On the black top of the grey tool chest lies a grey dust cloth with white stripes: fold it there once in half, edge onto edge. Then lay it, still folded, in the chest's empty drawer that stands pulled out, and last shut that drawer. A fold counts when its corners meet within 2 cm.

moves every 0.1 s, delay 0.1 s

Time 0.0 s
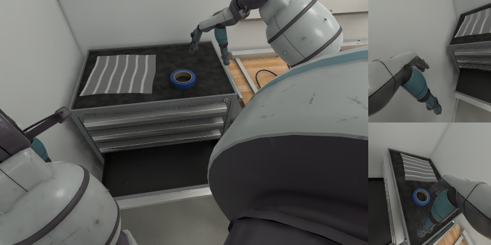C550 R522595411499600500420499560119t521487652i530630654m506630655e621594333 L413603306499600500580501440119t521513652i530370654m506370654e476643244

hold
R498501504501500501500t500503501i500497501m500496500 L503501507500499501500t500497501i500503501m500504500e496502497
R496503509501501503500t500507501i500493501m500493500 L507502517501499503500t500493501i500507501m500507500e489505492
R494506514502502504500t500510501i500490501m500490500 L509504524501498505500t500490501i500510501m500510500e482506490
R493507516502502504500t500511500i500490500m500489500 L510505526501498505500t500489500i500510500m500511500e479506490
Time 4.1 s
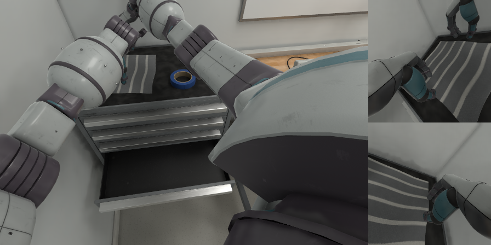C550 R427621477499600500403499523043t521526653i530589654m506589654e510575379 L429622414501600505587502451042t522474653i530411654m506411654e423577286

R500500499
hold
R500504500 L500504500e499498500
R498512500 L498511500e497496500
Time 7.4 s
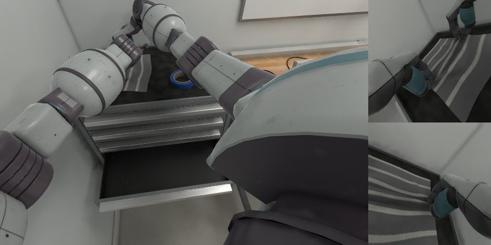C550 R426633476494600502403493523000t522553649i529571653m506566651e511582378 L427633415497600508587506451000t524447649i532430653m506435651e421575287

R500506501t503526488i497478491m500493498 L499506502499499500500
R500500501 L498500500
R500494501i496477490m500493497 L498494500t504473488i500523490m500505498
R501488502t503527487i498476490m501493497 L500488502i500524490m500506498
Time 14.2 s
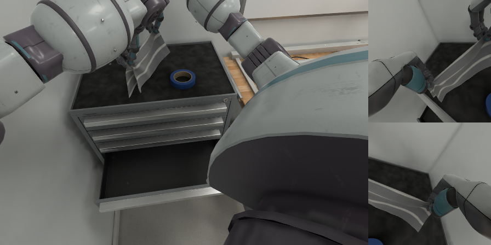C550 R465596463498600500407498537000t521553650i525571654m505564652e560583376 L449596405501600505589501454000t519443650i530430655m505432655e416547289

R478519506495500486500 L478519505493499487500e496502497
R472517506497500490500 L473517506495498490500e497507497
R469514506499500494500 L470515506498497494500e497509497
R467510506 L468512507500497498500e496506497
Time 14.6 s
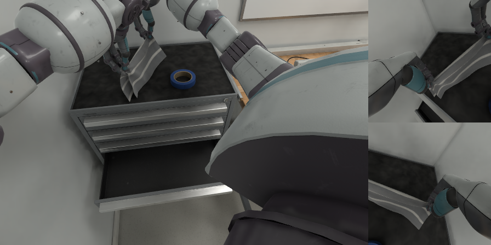C550 R457604465514599493408515537000t521553650i525571654m505564652e544580380 L440604407516599497589484457000t519443650i530430655m505432655e416548288

R466508507502499500500 L467510507500497501500e498503497
R465510507502499501500 L467510506501497502500e498503498
R465508508502499501500 L467509507
R466510508502499502500 L467510507501498502500
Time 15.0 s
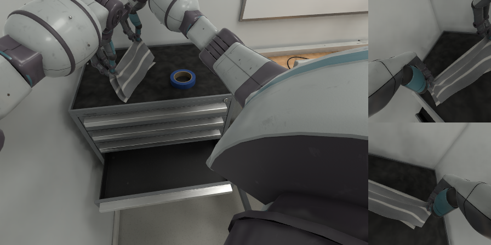C550 R442608469515599494408516536000t521553650i525571654m505564652e528578380 L426608410516599498591484461000t519443650i530430655m505432655e415550287

R467515506503499502500 L469514506501498503500
R471518506503499503500 L472518506502498504500
R473520506503499505500 L474521506502499505500
R475524506502499505500 L476523506503500505500
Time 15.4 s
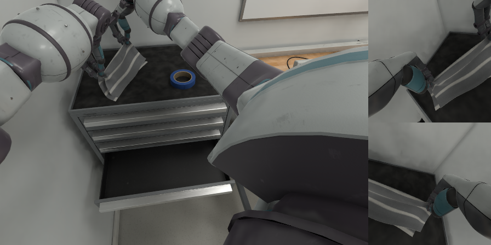C550 R428614472511599497407511535000t521553650i525571654m505564652e515576379 L414614413513599500592488463000t519443650i530430655m505432655e416553288

R475524505502499505500 L477524505503500506500
R475523505502500506500 L476525504503501506500
R478524504502500506500 L478525504502501506500
R482522504502500505500 L481522504502501505500
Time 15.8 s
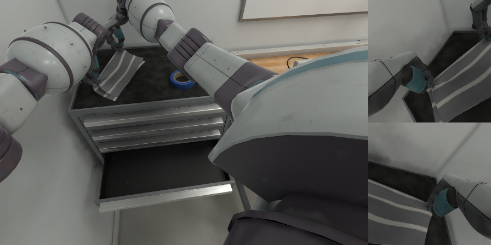C550 R417624474503600499406503534000t521553650i525571654m505564652e505576377 L403625415505600503592496461000t519443650i530430655m505432655e417558288

R485518504502500504500 L487517503502501504500
R492510502 L492510501
L496504500
hold
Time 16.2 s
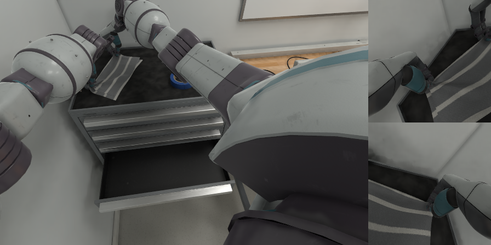C550 R412630475499600501406499534000t521553650i525571654m505564652e499576375 L398630416501600504592501461000t519443650i530430655m505432655e419562288

R501500500 L501500500
hold
hold
R499501501 L500501500501500500500
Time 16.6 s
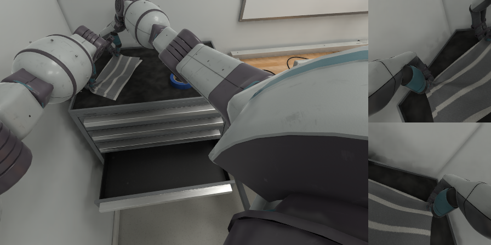C550 R412630475499600501406499534000t521553650i525571654m505564652e499576375 L398631416501600505592501461000t519443650i530430655m505432655e419562288

R500500501500500501500 L500500501
hold
hold
hold
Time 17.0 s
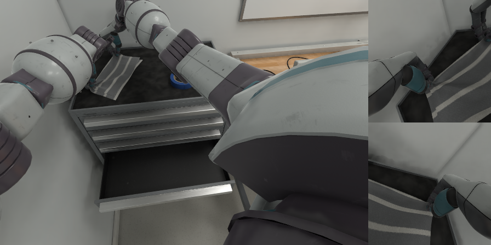C550 R412630476498600501406498534000t521553650i525571654m505564652e499576375 L398630417501600506592502461000t519443650i530430655m505432655e418562288

hold
hold
hold
hold
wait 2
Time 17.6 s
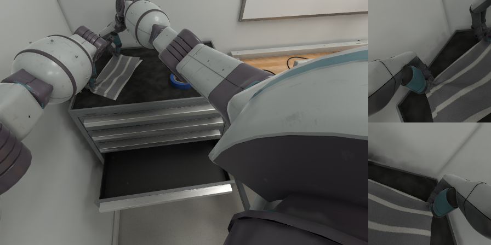C550 R412630476498600501406498534000t521553650i525571654m505564652e499576375 L398631417501600506592502461000t519443650i530430655m505432655e418562288

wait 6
Rt505528486 Lt507473486
Rt504516492i504484493m501500498 Lt505485493i499517493m501505496
R500499500t501493501i504503499m501514502 L500499500t503510501i500497498m500490499
Rt500476503i503517500m501517501 Lt502527503i500482499m500485499
R500498500t499472503i501519500m500523502 L500498500t502531503i500480499m500482500
R500497500t499477502i501517501m500514501 L500497500t501524502m500485501
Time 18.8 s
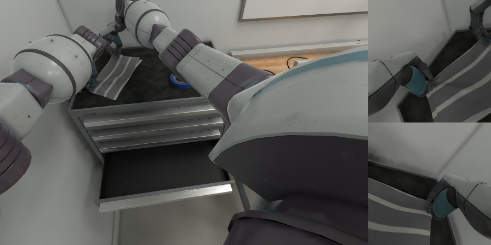C550 R412630476498600501406498534018t522541652i529579654m506578653e499576375 L398630417501600506592502461017t521459652i530421654m505421654e418562288

R500495500t500491500i501506500 L500495500t500509501i500494501m500492501
R500493500 L500493500
R500492500t500501500i500499500 L500492499i500501500
R500491500 L499491500t500499500
